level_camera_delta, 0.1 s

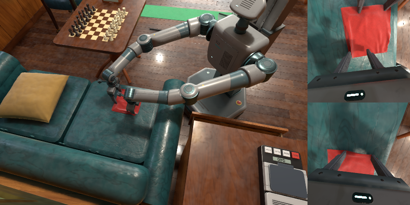R -334 1139 707, 0 100 0, 23 0 97, 100. L -193 1107 584, -6 98 18, 23 -16 96, 63. Camera 1604, -4 87 49, 100 5 0

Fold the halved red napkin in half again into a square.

R500503500500500500500 L496519497501500500497
